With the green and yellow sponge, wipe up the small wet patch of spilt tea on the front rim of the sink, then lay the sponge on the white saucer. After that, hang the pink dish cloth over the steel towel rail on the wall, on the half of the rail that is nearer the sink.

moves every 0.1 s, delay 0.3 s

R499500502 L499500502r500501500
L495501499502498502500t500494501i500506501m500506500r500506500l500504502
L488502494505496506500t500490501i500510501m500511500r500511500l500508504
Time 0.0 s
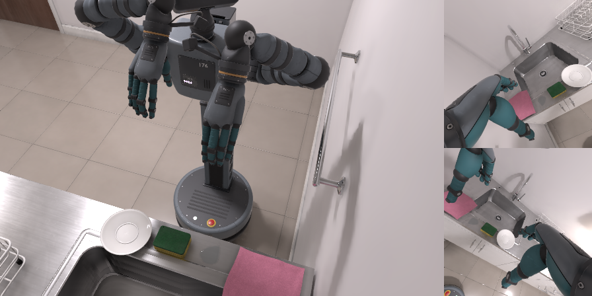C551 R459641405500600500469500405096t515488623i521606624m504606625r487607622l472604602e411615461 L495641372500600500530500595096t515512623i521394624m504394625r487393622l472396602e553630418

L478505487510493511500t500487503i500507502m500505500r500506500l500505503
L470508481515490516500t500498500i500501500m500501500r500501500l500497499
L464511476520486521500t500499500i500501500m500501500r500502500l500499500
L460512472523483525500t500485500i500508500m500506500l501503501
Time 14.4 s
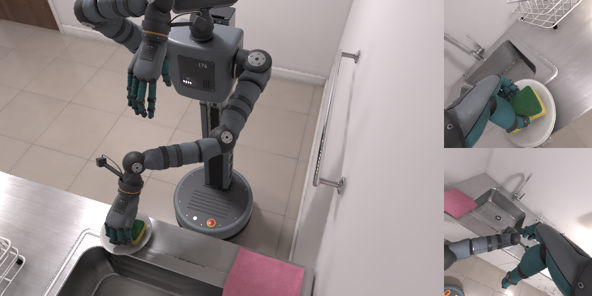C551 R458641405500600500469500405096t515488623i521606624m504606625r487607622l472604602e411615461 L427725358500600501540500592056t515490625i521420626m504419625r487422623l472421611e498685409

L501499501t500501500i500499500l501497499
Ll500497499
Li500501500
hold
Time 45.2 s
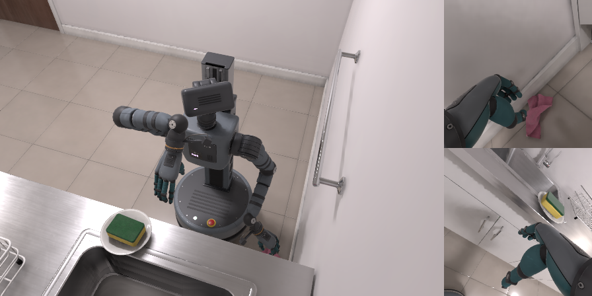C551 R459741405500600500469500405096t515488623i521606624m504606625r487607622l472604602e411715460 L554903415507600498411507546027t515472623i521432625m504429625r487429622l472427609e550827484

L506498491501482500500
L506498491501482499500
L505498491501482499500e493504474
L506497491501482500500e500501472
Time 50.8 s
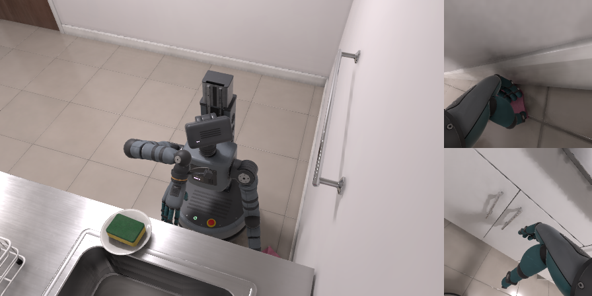C551 R459786405500600500469500405096t515488623i521606624m504606625r487607622l472604602e411759461 L567958399504600502408505460032t513476624i521430625m504429625r487429622l472427609e535871441

L500500502t502495500i500505500m500504500r500506500l500505500
Li500505500m500504500r500506500l500505500
L500500502t502495500i500505500m500504500r500506500l500505500
Lt502495500i500505500m500504500r500506500l500505500
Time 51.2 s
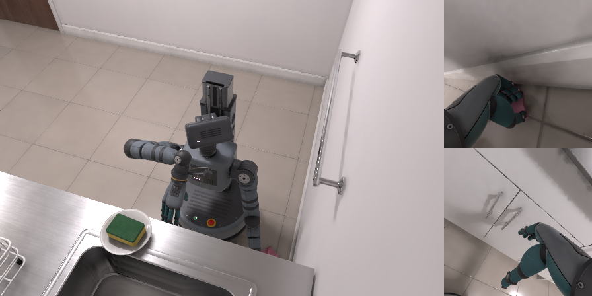C551 R459786405500600500469500405096t515488623i521606624m504606625r487607622l472604602e411759461 L567958399504600502408505460026t513475624i521434625m504434625r487435622l472433609e535872442

Lt502494500i500506500m500505500r500506500l500505500
Lt501494500i500506500m500505500r500506500l500505500
Lt501494500i500506500m500505500r500506500l501505500
Lt501493500i500507500m500505500r500506500l501506500
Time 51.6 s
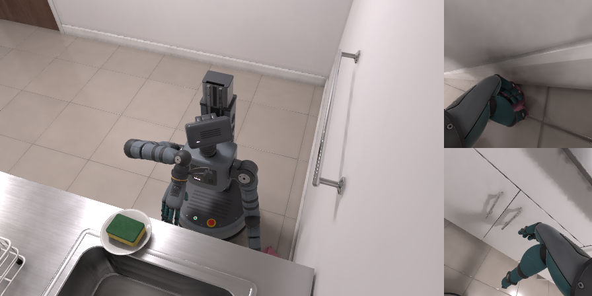C551 R459786405500600500469500405096t515488623i521606624m504606625r487607622l472604602e411759461 L567958399504600502408505460018t514472625i521439626m504438625r487442622l472439609e535872442

L499501502t501493499i500507499m500505500r500506499l500505500
Lt501492499i500508498m500505500l500505500
Lt500492499i500507498m500505500l500505500
Lt500498499m500505499r500501500
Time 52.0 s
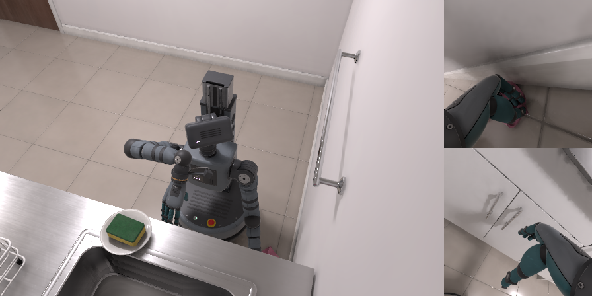C551 R459786405500600500469500405096t515488623i521606624m504606625r487607622l472604602e411759461 L567958399505600502408505460007t515466625i521446627m504444625r487450622l473445609e535872442

Li499502499m500506499
Lt501488497i499506498m500503499
L499500502t503473491i498513495m501505497
Lt505460481i498520490m501508494
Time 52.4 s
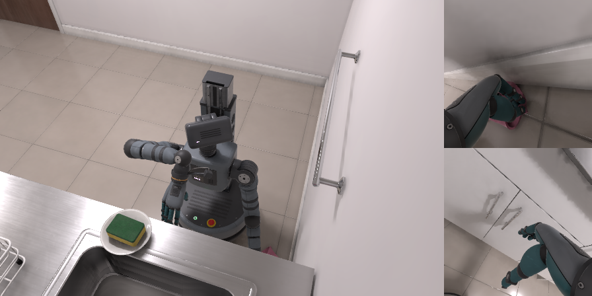C551 R459786405500600500469500405096t515488623i521606624m504606625r487607622l472604602e411759461 L568958399505600502408505460002t514466625i522449626m504449626r487453621l472451609e535872442

L499501502t506458477i497523488m501511493
hold
Lt506460478m500511494
Li497524488
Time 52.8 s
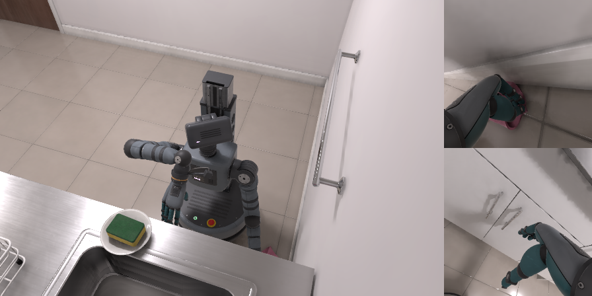C551 R459786405500600500469500405096t515488623i521606624m504606625r487607622l472604602e411759461 L567958399505600502408505460000t514463625i521449626m504448625r487453621l472451609e535872442

hold
hold
L498490501500501499500
L495478501501502499500
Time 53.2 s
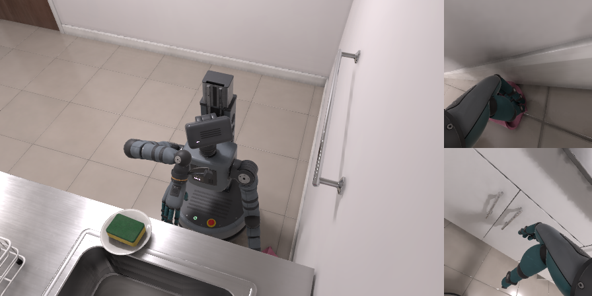C551 R459786405500600500469500405096t515488623i521606624m504606625r487607622l472604602e411759461 L567958399505600502408505460000t514462625i521448626m503449625r487453621l472451609e535872442

L493470501501503499500
L492466501501503499500
L492462500501505497500
L491458499501507495500
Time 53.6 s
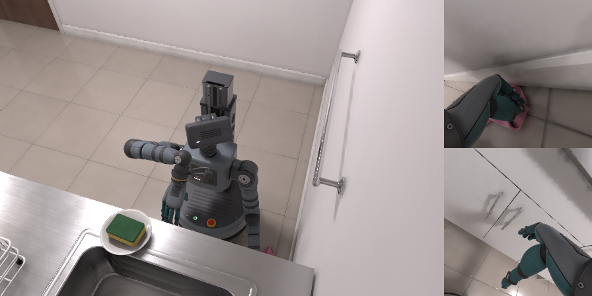C551 R459786405500600500469500405096t515488623i521606624m504606625r487607622l472604602e411759461 L566950399506600502407507463000t514462625i521448626m503449625r487453621l472451609e536874449

L490454497501509493500
L489451495501511491500
L489449495501513489500
L489449495501514488500e502501505
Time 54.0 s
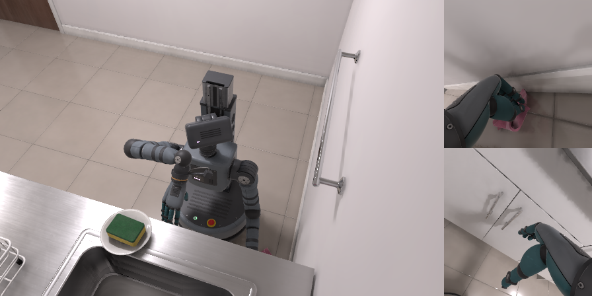C551 R459786405500600500469500405096t515488623i521606624m504606625r487607622l472604602e411759461 L563935398512599503405512471000t515462624i521448626m503449625r487453621l472451609e536876455

L489449495501514488500e496501503
L488449495501513488500e496501501
L489448495501513487500e496501499
L490447495500512487500e493501498
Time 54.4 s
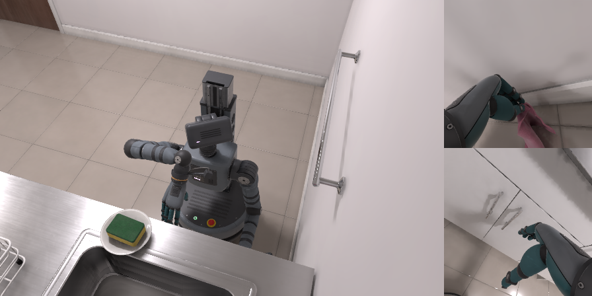C551 R459786405500600500469500405096t515488623i521606624m504606625r487607622l472604602e411759461 L559913395528596499405528490000t515461624i521448626m503449625r487453621l472451609e538876458

L489447495500511487500e491500496
L489447495500510488500e492500492
L490447496499509488500e493499489
L491447496498507488500e489499489
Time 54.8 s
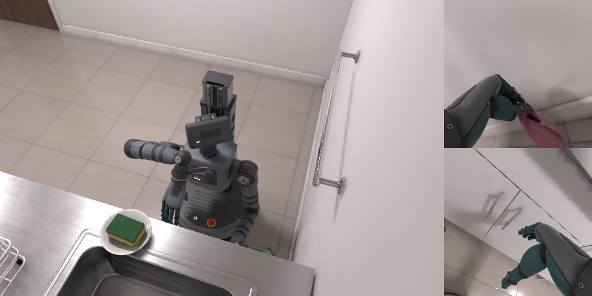C551 R459786405500600500469500405096t515488623i521606624m504606625r487607622l472604602e411759461 L554887392547588492413548509000t515461624i521447626m503449625r487453621l472451609e535876458

L491447496498506488500e480499490
L491447497498505488500e479498488
L491447497497504488500e488496481
L492447497496504489500
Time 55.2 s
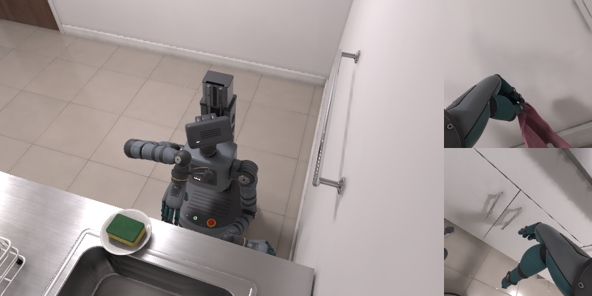C551 R459786405500600500469500405096t515488623i521606624m504606625r487607622l472604602e411759461 L551867390559580485422561517000t516460624i521447626m503449625r487453621l472451609e532876454

L492447497496504489500
L492448497496503488500
L493448497496503488500
L493448497496503489500e498485472
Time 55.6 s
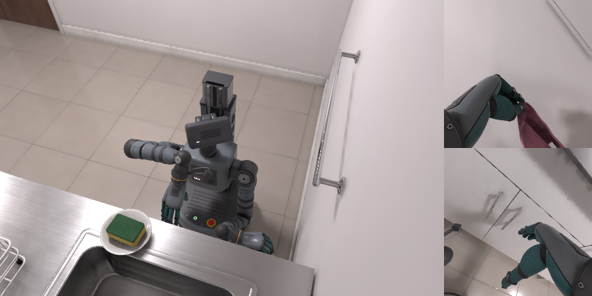C551 R459786405500600500469500405096t515488623i521606624m504606625r487607622l472604602e411759461 L547840388571566477437575519000t516460624i521447626m503449625r487453621l472451609e525873443

L492448497496503489500e500482470
L492448497496503489500e501479469
L492449497496503489500e500478472
L493450496496503489500e498479475
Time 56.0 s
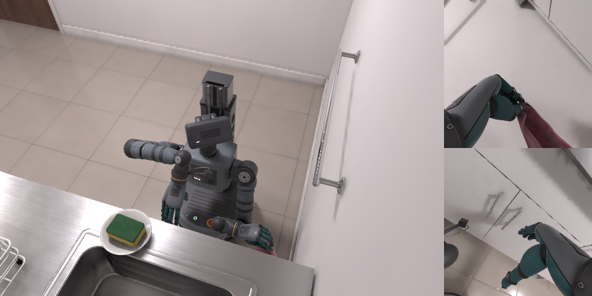C551 R459786405500600500469500405096t515488623i521606624m504606625r487607622l472604602e411759461 L544817386580552470451586517000t516460624i521447627m503449625r487453621l473451609e523866431

L494454497497503490500e497480479
L495461498497503491500e498483483
L496474499498502494500e500488489
L498486499499501497500e500494495
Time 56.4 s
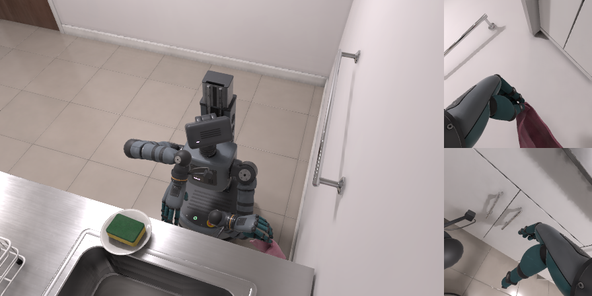C551 R459786405500600500469500405096t515488623i521606624m504606625r487607622l472604602e411759461 L542797384585539465464592514000t516460624i521446627m503449625r487453621l473451609e522859421

L499494500499501498500
hold
hold
hold
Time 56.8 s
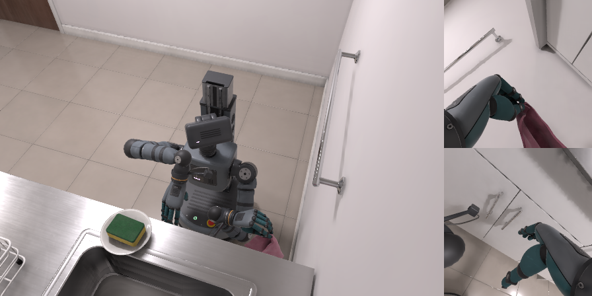C551 R459786405500600500469500405096t515488623i521606624m504606625r487607622l472604602e411759461 L540787383587531462472595513000t516459624i521446627m503449625r487453621l472451609e521853416

hold
hold
hold
hold
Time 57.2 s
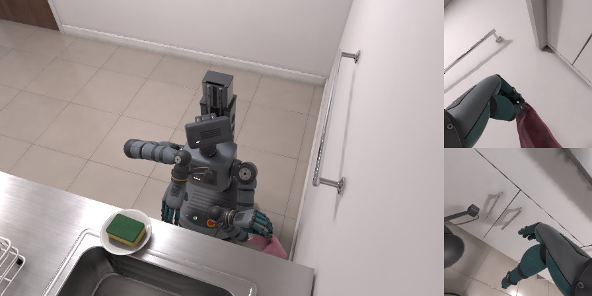C551 R459786405500600500469500405096t515488623i521606624m504606625r487607622l472604602e411759461 L540787383587531462472595513000t516459624i521446627m503449625r487453621l473451609e522853416

hold
hold
hold
hold
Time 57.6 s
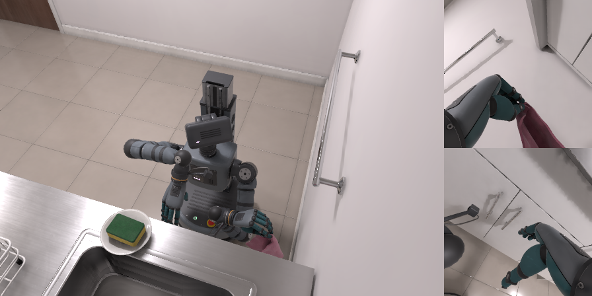C551 R459786405500600500469500405096t515488623i521606624m504606625r487607622l472604602e411759461 L540787383587531462472595513000t516459624i521446627m503449625r487453621l473451609e522853416

hold
hold
hold
hold
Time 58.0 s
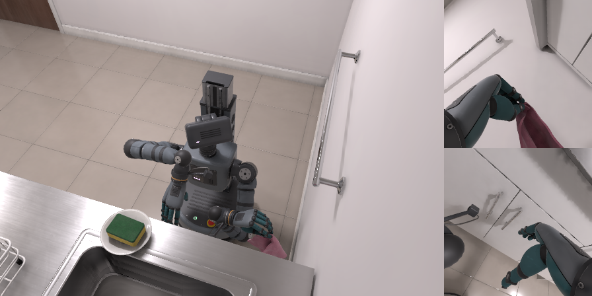C551 R459786405500600500469500405096t515488623i521606624m504606625r487607622l472604602e411759461 L540787383587531462472595513000t516459624i521446627m503449625r487453621l472451609e522853416

hold
hold
hold
hold
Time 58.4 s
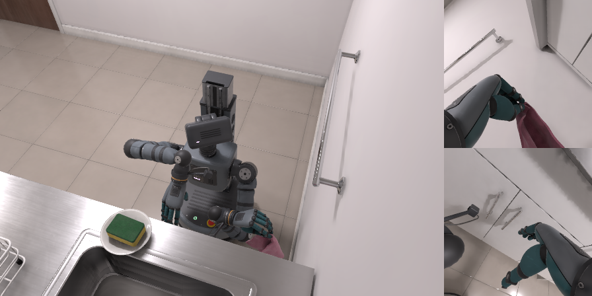C551 R459786405500600500469500405096t515488623i521606624m504606625r487607622l472604602e411759461 L540787383587531462472595513000t516459624i521446627m503449625r487453621l473451609e522853416

hold
hold
hold
hold
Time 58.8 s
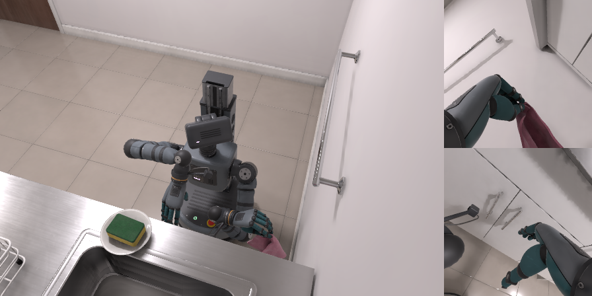C551 R459786405500600500469500405096t515488623i521606624m504606625r487607622l472604602e411759461 L540787383587531462472595513000t516459624i521446627m503449625r487453621l473451609e522853416

hold
hold
hold
hold
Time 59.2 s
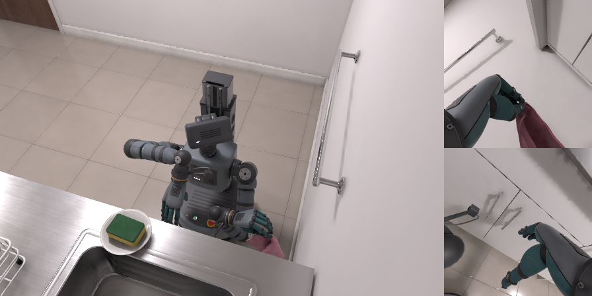C551 R459786405500600500469500405096t515488623i521606624m504606625r487607622l472604602e411759461 L540787383587531462472595513000t516459624i521446627m503449625r487453621l473451609e522853416

hold
hold
hold
hold
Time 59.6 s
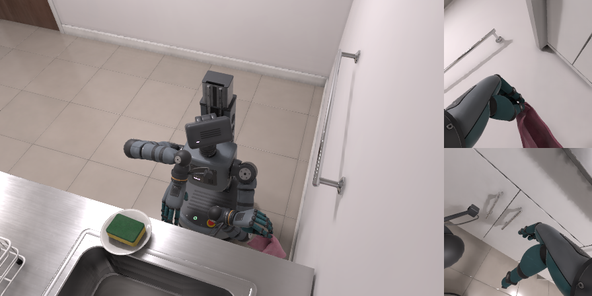C551 R459786405500600500469500405096t515488623i521606624m504606625r487607622l472604602e411759461 L540787383587531462472595513000t516459624i521446627m503449625r487453621l473451609e522853416

hold
hold
hold
hold
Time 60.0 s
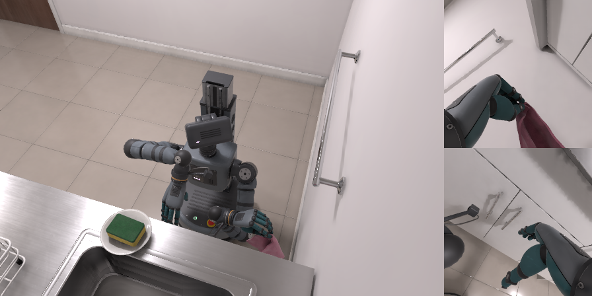C551 R459786405500600500469500405096t515488623i521606624m504606625r487607622l472604602e411759461 L540787383587531462472595513000t516459624i521446627m503449625r487453621l473451609e522853416

hold
hold
hold
hold
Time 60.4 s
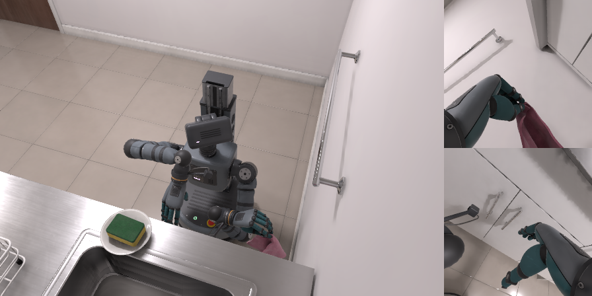C551 R459786405500600500469500405096t515488623i521606624m504606625r487607622l472604602e411759461 L540787383587531462472595513000t516459624i521446627m503449625r487453621l473451609e522853416

hold
hold
hold
hold
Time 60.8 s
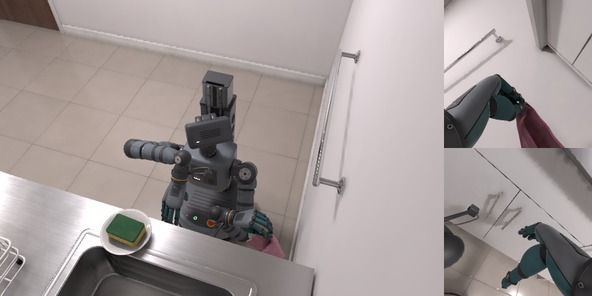C551 R459786405500600500469500405096t515488623i521606624m504606625r487607622l472604602e411759461 L540787383587531462472595513000t516459624i521446627m503449625r487453621l473451609e522853416

hold
hold
hold
hold
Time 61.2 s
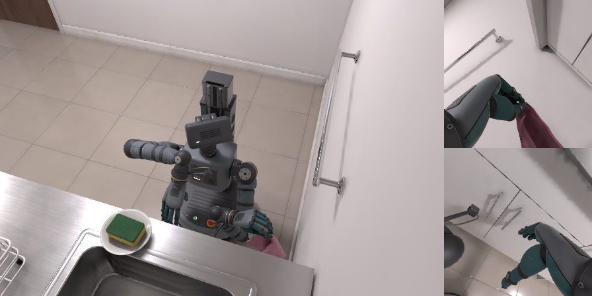C551 R459786405500600500469500405096t515488623i521606624m504606625r487607622l472604602e411759461 L540787383587531462472595513000t516459624i521446627m503449625r487453621l473451609e522853416

hold
hold
hold
hold
